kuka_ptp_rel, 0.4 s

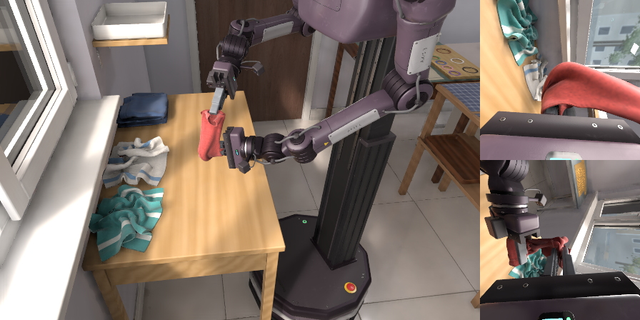R joints -25 19 -11 124 -40 -27 -75, 394 -26 1074, 54 68 -50, 31 39 87, 8. L joints -23 -8 -11 83 -27 10 61, 423 -48 947, 79 -59 -19, 9 -19 98, 5. Torso joints 943. Base. Camera 633 753 1577, -29 -72 -64, -93 37 0

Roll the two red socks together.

R: PTP_REL {A1 -0.47, A2 0.01, A3 -0.05, A4 -0.53, A5 0.51, A6 0.62, A7 -0.85}
R: GRIP(7.8)
L: PTP_REL {A1 0.57, A2 0.54, A3 -0.38, A4 -1.00, A5 -0.27, A6 2.13, A7 16.33}
L: GRIP(6.9)
